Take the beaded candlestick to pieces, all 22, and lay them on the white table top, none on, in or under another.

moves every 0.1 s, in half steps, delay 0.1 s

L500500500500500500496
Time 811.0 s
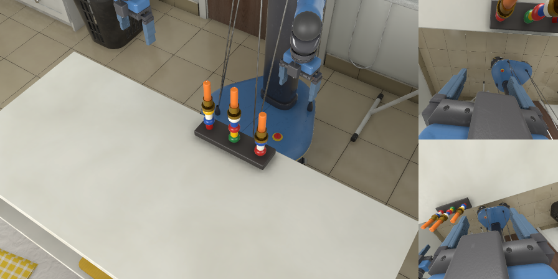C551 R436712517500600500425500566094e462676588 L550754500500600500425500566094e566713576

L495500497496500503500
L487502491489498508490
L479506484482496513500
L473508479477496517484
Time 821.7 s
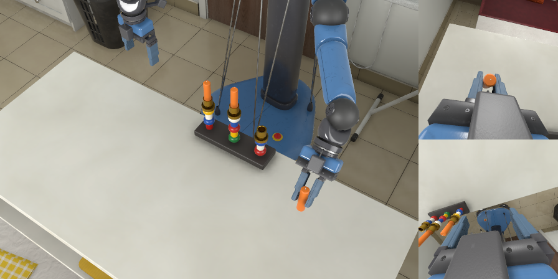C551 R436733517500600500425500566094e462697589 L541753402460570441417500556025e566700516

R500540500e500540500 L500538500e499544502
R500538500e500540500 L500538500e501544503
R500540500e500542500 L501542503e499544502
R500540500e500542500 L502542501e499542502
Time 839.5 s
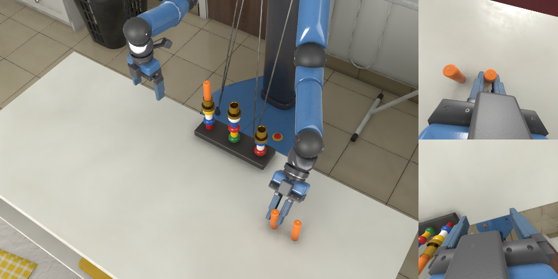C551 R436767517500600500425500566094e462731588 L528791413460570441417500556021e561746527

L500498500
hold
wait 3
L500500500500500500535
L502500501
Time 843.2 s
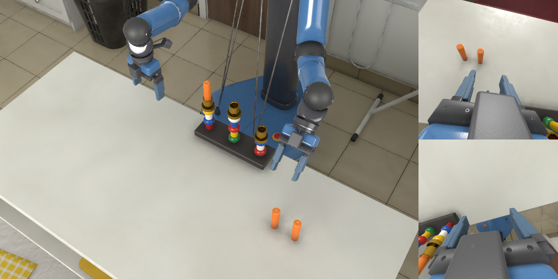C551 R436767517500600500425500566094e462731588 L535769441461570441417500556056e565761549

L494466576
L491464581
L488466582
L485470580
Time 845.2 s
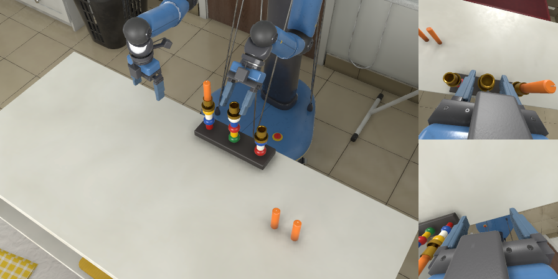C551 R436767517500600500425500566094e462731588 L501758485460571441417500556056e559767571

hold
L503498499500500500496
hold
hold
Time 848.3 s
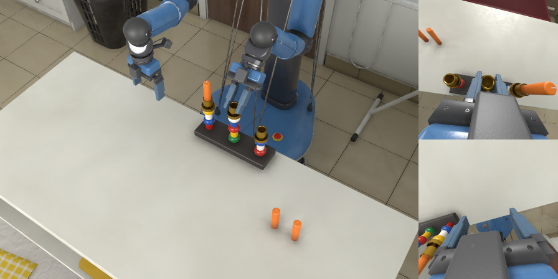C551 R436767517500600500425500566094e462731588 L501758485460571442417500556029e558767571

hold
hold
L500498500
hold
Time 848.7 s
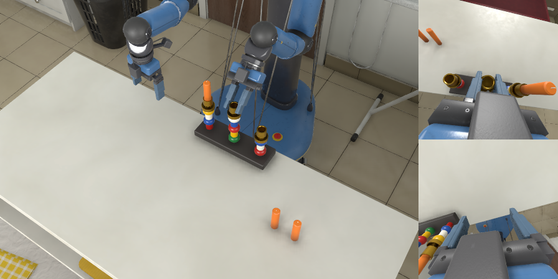C551 R436767517500600500425500566094e462731588 L501758485460570441417500556029e559767572

hold
L500498500500500500492
hold
L501496503
hold
L501494503
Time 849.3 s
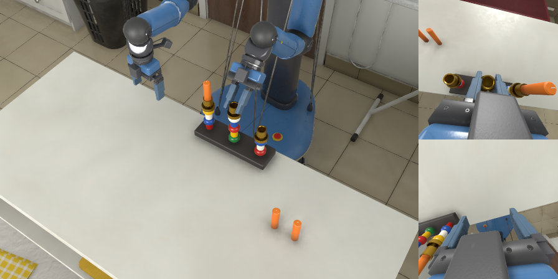C551 R436767517500600500425500566094e462731588 L501758485460570441417500556029e559767572

L501492503
hold
L501490503
hold
L501488503
hold
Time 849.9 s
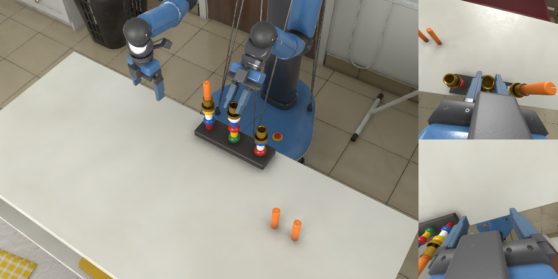C551 R436767516500600500425500566094e462731588 L501758485460571441417500556029e559767571

L503486504
hold
L502484505
hold
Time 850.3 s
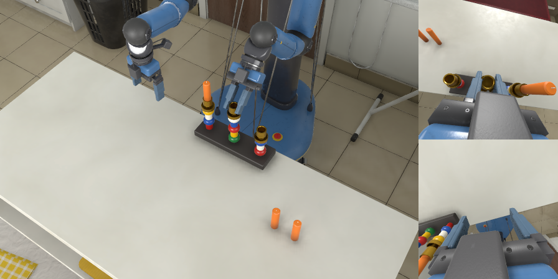C551 R436767516500600500425500566094e462731588 L501758485461571442417500556029e558767571

L503496504500500500500
hold
hold
hold
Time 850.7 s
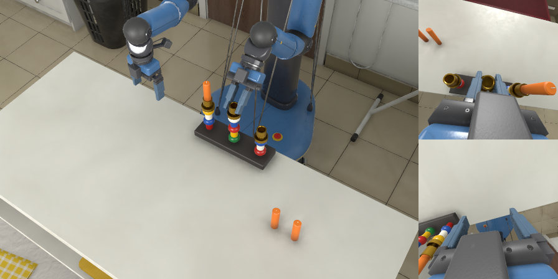C551 R436767517500600500425500566094e462731588 L501758485460571441417500556029e559767571

L501496503
hold
L501496503500498500500
L503496504500494500500
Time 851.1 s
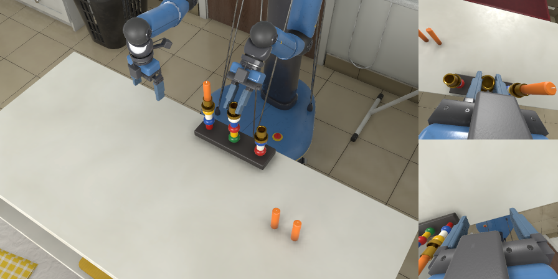C551 R436767517500600500425500566094e462731588 L501758485461571441417500556029e558767571

L502496501500490500500
L502496501500488500500
L502496501500488500500
L502496501500488500500
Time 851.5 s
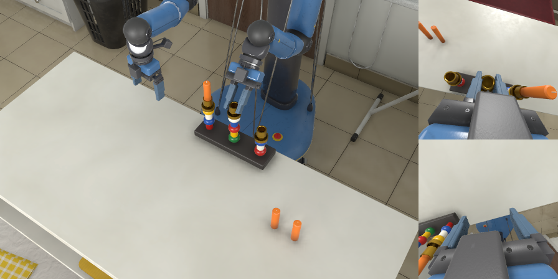C551 R436767517500600500425500566094e462731588 L501758485465571438413500549029e558767572

L502496501500488500500
L502494501500488500500
L502494501500490500500
L502494501500490500500
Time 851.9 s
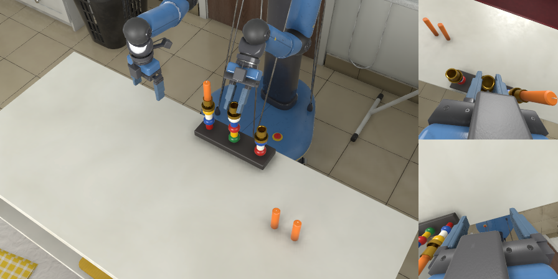C551 R436767517500600500425500566094e462731588 L501758485471571435409500540029e557767572

L502496501500488500500
L502496501500488500500
L502496501500488500500
L502496501500488500500
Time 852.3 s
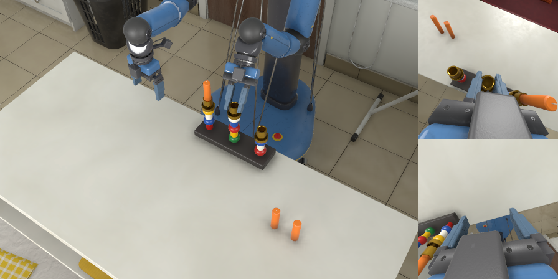C551 R436767517500600500425500566094e462731588 L502758485477571433406500533029e556766571

L502496501500490500500
L502496501500490500500
L502496501500490500500
L502496501500494500500
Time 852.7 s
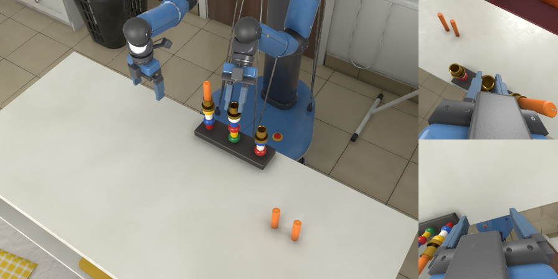C551 R436767517500600500425500566094e462731588 L502758485482571431403500525029e555766571

hold
hold
L499496502500500500525
hold
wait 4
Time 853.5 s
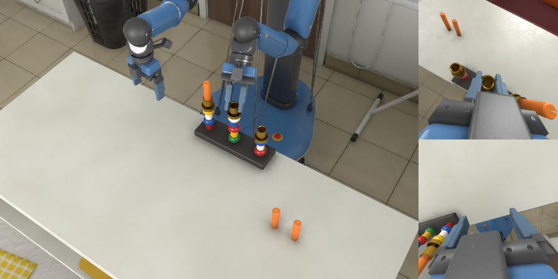C551 R436767517500600500425500566094e462731588 L502758485483571431403500524029e555766571

hold
hold
L502500501
hold
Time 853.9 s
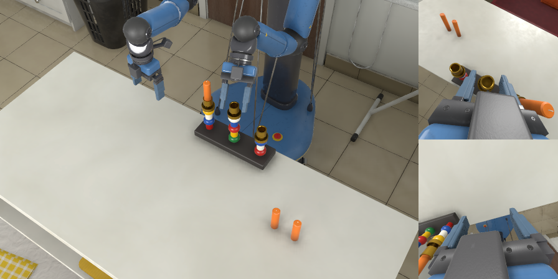C551 R436767517500600500425500566094e462731588 L502757485483571431403500525054e554766571

hold
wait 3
L500502500
hold
hold
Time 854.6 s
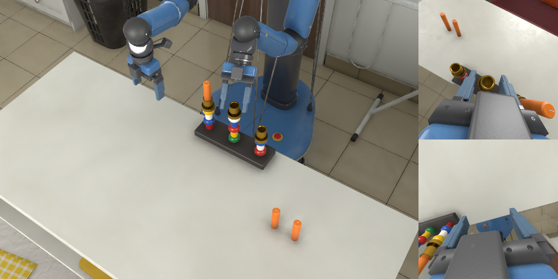C551 R436767517500600500425500566094e462731588 L502758485483571431403500524054e554766571

hold
R500496500 L501500503
R500494500
R500490500e500490500 Le504490505
R500484500e500482500 Le507484508
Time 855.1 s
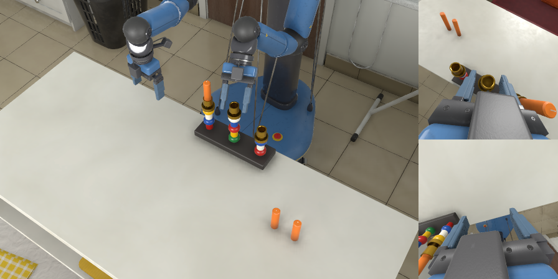C551 R436765517500600500425500566094e462730588 L502758485483571431403500524054e555766571

R502480501e500480500 L500500500e509480509
R501476503e500478500 Le510480512
R500472500e500472500 Le511476513
R500470500e500468500 Le513472514
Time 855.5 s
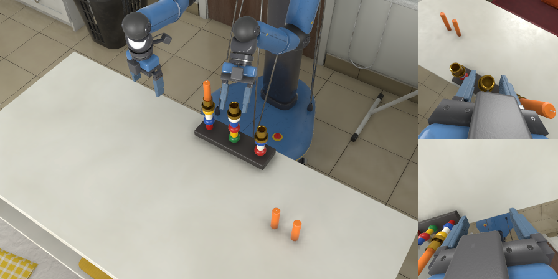C551 R436761517500600500425500566094e462725588 L502758485483571431403500524054e557761574

R500466500e500466500 Le515468515
R502464501e500464500 Le514466516
R502460501e500462500 Le515464515
R500458500e500460500 Le513462514
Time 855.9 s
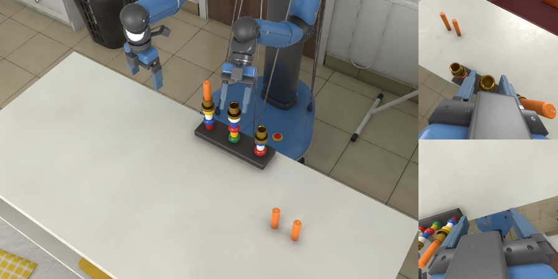C551 R436753517500600500425500566094e462717588 L502758485483571431403500524054e560753577

R500458500e500460500 Le513462514
R499458502e500460500 Le511462513
R499456502e500460500 Le511462513
R500456500e500458500 Le510462512
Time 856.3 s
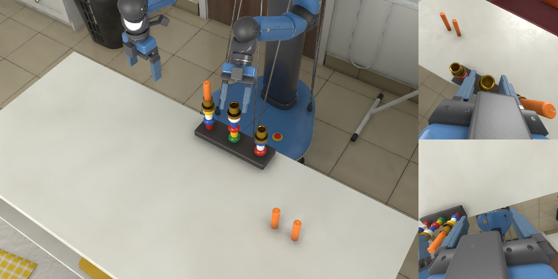C551 R436744517500600500425500566094e462708588 L502758485483571431403500524054e563745580

R500456500e500458500 Le509460509
R502458501e500460500 Le509460509
R500462500e500460500 Le507460508
R500464500e500462500 Le507460508
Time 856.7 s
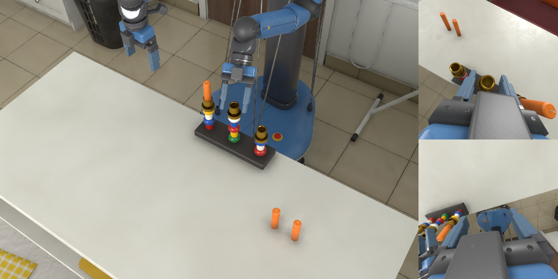C551 R436734517500600500425500566094e462699588 L502758485483571431403500524054e565736582

R500466500e501462503 Le506460505
R500470500e501466503 Le504464505
R502474501e500472500 Le503472504
R500476500e500478500 Le501478503
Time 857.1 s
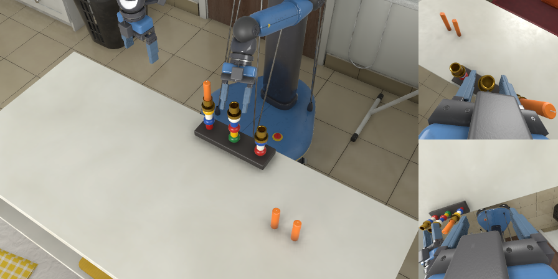C551 R436727517500600500425500566094e462691588 L502758485483571431403500524054e566728583

R500480500e500482500 Le502482501
R500484500e500486500 L500498500
R500490500e500490500
R500494500
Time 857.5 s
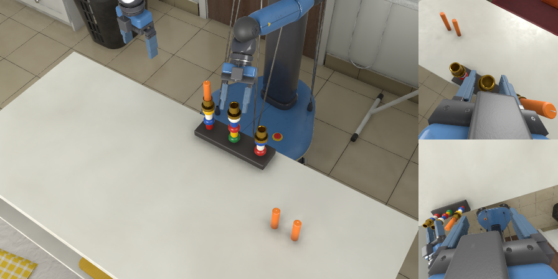C551 R436723517500600500425500566094e462688588 L502758485483571431403500524054e566725583

hold
hold
L502498501506502497500
L501500503514506494500
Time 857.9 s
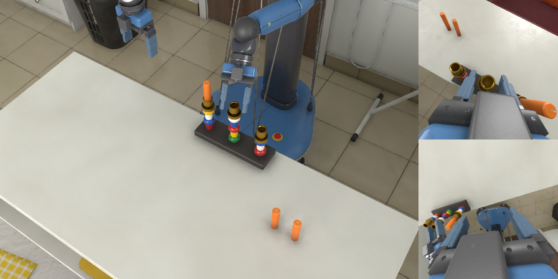C551 R436723517500600500425500566094e462688588 L502758485483572433403501525054e566725583

L499502502520510492500
L499504502523510490500
L499504502526512489500
L499502502526512489500
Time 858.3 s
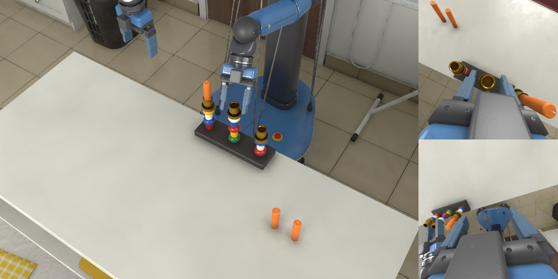C551 R436723517500600500425500566094e462688588 L502759486484584448406502533054e561724577

L500502504527512487500
L502502505527512487500
L503502504526512489500
L500502504526512489500
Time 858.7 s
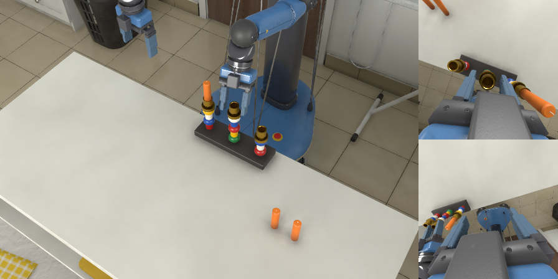C551 R436723517500600500425500566094e462688588 L502760486488594467410503543054e555722568

L502502505526512489500
L503500504524512488500
L501500503524512488500
L501500503526510489500
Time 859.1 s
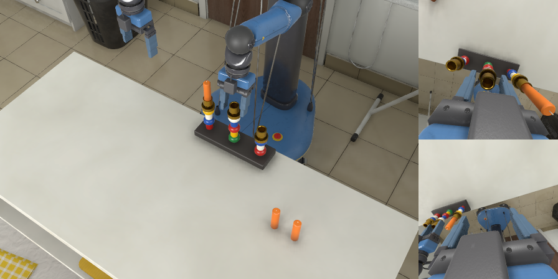C551 R436723517500600500425500566094e462688588 L502760487495599487414502552054e550719559

L503498504523508490500
L504498502515508492500
L502500501509504496500
hold
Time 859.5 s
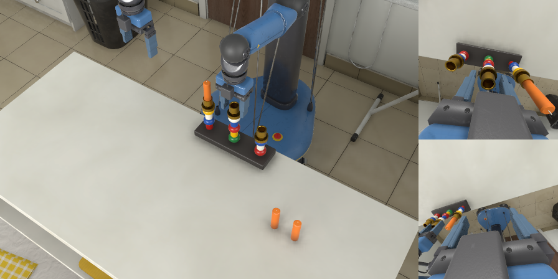C551 R436723516500600500425500566094e462688588 L502760487500600500417500556054e546716553

L501498503500500500500
hold
L499498502500500500493
hold
L499500502
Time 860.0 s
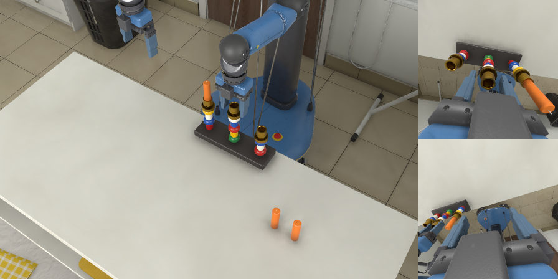C551 R436723517500600500425500566094e462688588 L502760488500600500417500556054e546716553

hold
L500500500500500500493
hold
hold
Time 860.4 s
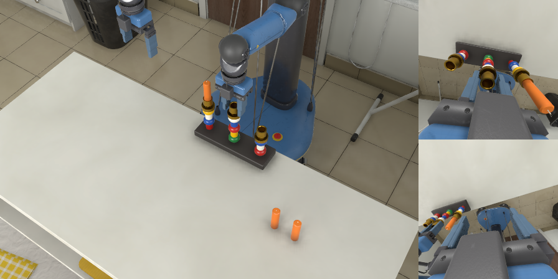C551 R436723517500600500425500566094e462688588 L502760488500600500417500556040e546716553

hold
L500498500500500500495
hold
L499500502497500501495
hold
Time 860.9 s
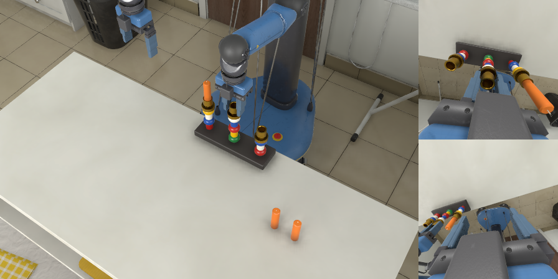C551 R436723517500600500425500566094e462688588 L502760488500600500417500556030e546716553

L501500503500500500495
hold
hold
hold
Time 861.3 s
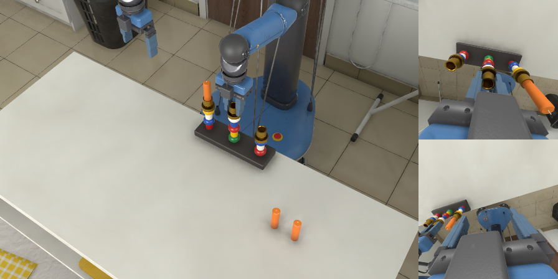C551 R436723516500600500425500566094e462688588 L502760488500600499417500556029e546716553

L500500500502500501495
hold
L500498500500500500500
hold
hold
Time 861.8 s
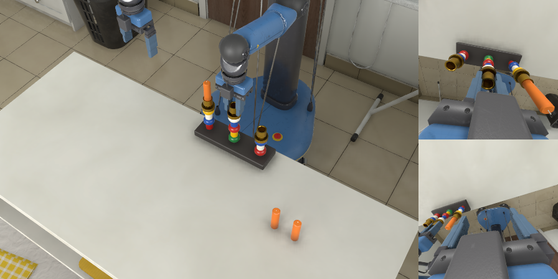C551 R436723517500600500425500566094e462688588 L502760488500600499417500556029e546716553

hold
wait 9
L500498500500494500500
L500498500500482500500
L500498500500472500500
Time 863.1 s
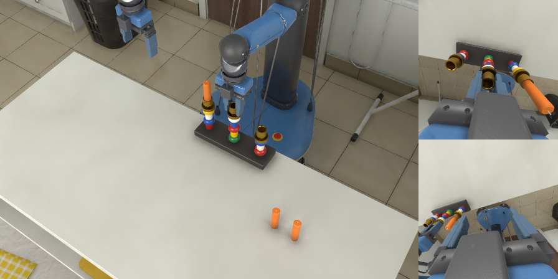C551 R436723517500600500425500566094e462688588 L502760488500600499415500553029e546716553

L500498500500470500500
L499498502500470500500
L499498502500470500500
L499498502500470500500
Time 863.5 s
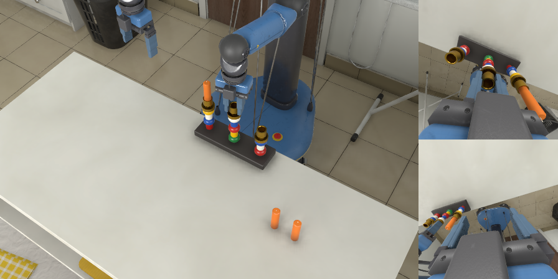C551 R436723517500600500425500566094e462688588 L502760488500600500405500532029e546716553

L500498500500470500500
L500498500500470500500
L500498500500470500500
L499498502500470500500
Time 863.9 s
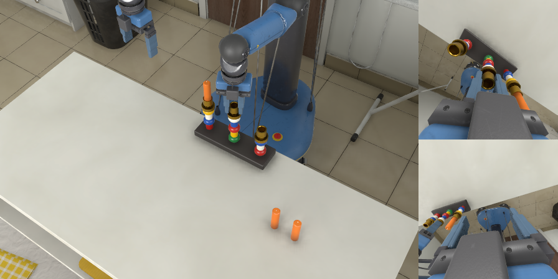C551 R436723517500600500425500566094e462688588 L503760488500600500400500509029e546716553

L499498502500470500500
L499498502500470500500
L502498501500470500500
L502498501500472500500
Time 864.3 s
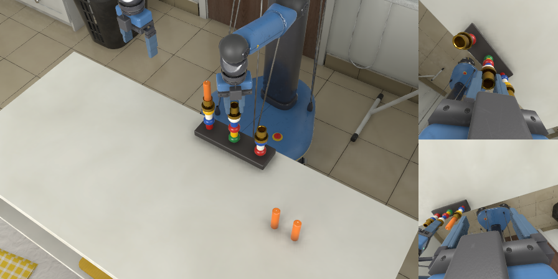C551 R436723516500600500425500566094e462688588 L503760488500600500401500486029e546716553

L501498503500472500500
L499498502500470500500
L499498502500470500500
L500498500500478500500
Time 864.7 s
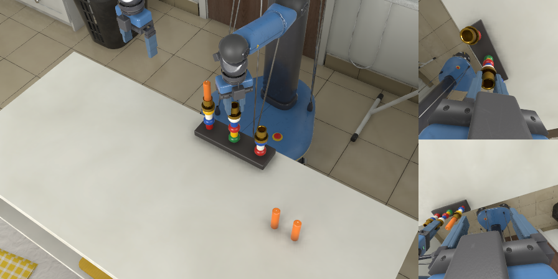C551 R436723516500600500425500566094e462688588 L503760488500600500407500463029e546716553

L500498500500490500500
hold
hold
hold
